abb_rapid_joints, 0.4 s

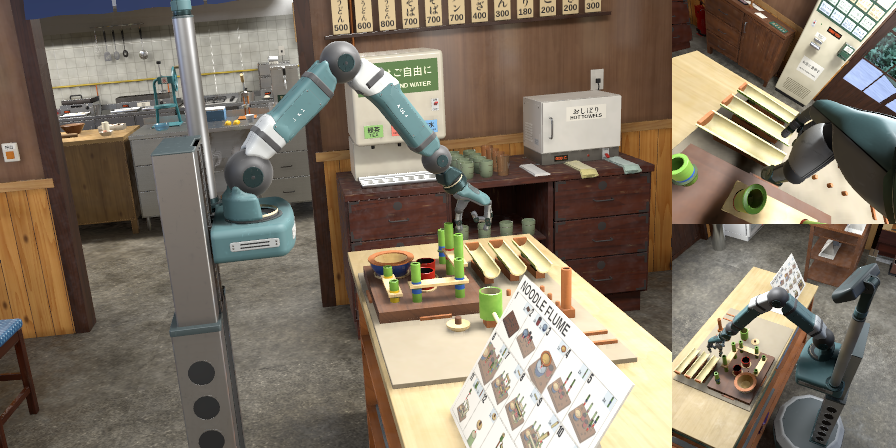R joints -11 40 104 1 22, 642 144 175, -4 22 -97, 99 -10 -7, 36, tips 16 11 125, 16 81 125, 6 44 74. Torso joints 751. Base. Camera 108 -1681 736, 8 96 -27, 99 -11 -8
MoveAbsJ [-11.4,40.4,103.7,0.8,21.7], vmax, fine, tool0;
g_MoveTo 35.9;
Set_thumb [15.5,11.3,124.7];
Set_index [15.5,80.9,125.5];
Set_middle [6.0,43.6,74.5];
Set_torso [750.6];
Set_base [0.0,0.0,0.0];

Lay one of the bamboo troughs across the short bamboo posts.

MoveAbsJ [-15.5,52.3,91.8,0.6,25.1], vmax, fine, tool0;
g_MoveTo 37.3;
Set_thumb [15.6,10.6,124.7];
Set_index [15.5,81.6,125.5];
Set_middle [6.0,43.7,74.9];
